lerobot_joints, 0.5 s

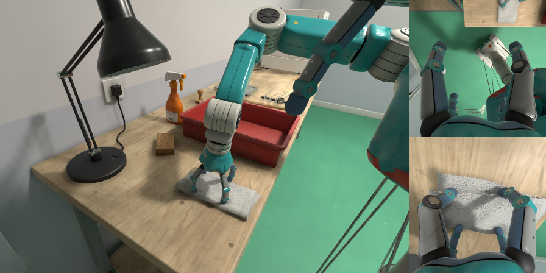R joints 88 58 -108 98 -89 59 135, 467 -296 21, 2 -9 -100, -20 98 -9, 101, tips 0 -54 123, 54 0 123, 0 61 122, -53 0 124. L joints 119 24 -76 70 -62 98 -16, 418 -28 362, 0 0 -100, 0 -100 0, 126, tips 0 73 123, 73 0 123, 0 -73 123, -73 0 123. Torso joints 475. Camera 610 115 422, -23 -83 -50, -97 24 5
{"right_j1.pos": 87.8, "right_j2.pos": 57.8, "right_j3.pos": -108.1, "right_j4.pos": 98.2, "right_j5.pos": -89.3, "right_j6.pos": 59.5, "right_j7.pos": 135.3, "right_grip.pos": 80, "right_thumb_x.pos": 0.0, "right_thumb_y.pos": -53.9, "right_thumb_z.pos": 123.4, "right_index_x.pos": 53.7, "right_index_y.pos": 0.0, "right_index_z.pos": 123.2, "right_middle_x.pos": 0.0, "right_middle_y.pos": 60.6, "right_middle_z.pos": 122.4, "right_ring_x.pos": -53.4, "right_ring_y.pos": 0.0, "right_ring_z.pos": 123.6, "left_j1.pos": 119.2, "left_j2.pos": 24.2, "left_j3.pos": -75.7, "left_j4.pos": 70.5, "left_j5.pos": -62.0, "left_j6.pos": 98.1, "left_j7.pos": -16.2, "left_grip.pos": 100, "left_thumb_x.pos": 0.0, "left_thumb_y.pos": 72.7, "left_thumb_z.pos": 123.1, "left_index_x.pos": 72.8, "left_index_y.pos": 0.0, "left_index_z.pos": 123.1, "left_middle_x.pos": 0.0, "left_middle_y.pos": -72.8, "left_middle_z.pos": 123.1, "left_ring_x.pos": -72.8, "left_ring_y.pos": 0.0, "left_ring_z.pos": 123.1, "t1.pos": 475.0}

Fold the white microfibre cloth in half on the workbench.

{"right_j1.pos": 87.4, "right_j2.pos": 58.6, "right_j3.pos": -108.1, "right_j4.pos": 97.9, "right_j5.pos": -89.0, "right_j6.pos": 59.2, "right_j7.pos": 133.9, "right_grip.pos": 92, "right_thumb_x.pos": 0.0, "right_thumb_y.pos": -62.9, "right_thumb_z.pos": 123.5, "right_index_x.pos": 63.1, "right_index_y.pos": 0.0, "right_index_z.pos": 123.2, "right_middle_x.pos": 0.0, "right_middle_y.pos": 68.3, "right_middle_z.pos": 122.4, "right_ring_x.pos": -66.1, "right_ring_y.pos": 0.0, "right_ring_z.pos": 122.9, "left_j1.pos": 119.2, "left_j2.pos": 24.2, "left_j3.pos": -75.7, "left_j4.pos": 70.4, "left_j5.pos": -62.0, "left_j6.pos": 98.1, "left_j7.pos": -16.2, "left_grip.pos": 100, "left_thumb_x.pos": 0.0, "left_thumb_y.pos": 72.7, "left_thumb_z.pos": 123.1, "left_index_x.pos": 72.8, "left_index_y.pos": 0.0, "left_index_z.pos": 123.1, "left_middle_x.pos": 0.0, "left_middle_y.pos": -72.8, "left_middle_z.pos": 123.1, "left_ring_x.pos": -72.8, "left_ring_y.pos": 0.0, "left_ring_z.pos": 123.1, "t1.pos": 474.9}
